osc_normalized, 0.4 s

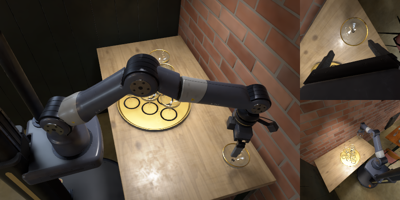R 648 -220 185, -1 1 -100, -45 -89 0, 110. Base. Camera 235 -555 888, 18 64 -74, 96 -28 -1

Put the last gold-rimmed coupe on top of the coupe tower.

[0.077, -0.179, -0.194, 0.007, -0.007, 0.032, -1.00, 0.000, 0.000, 0.000]
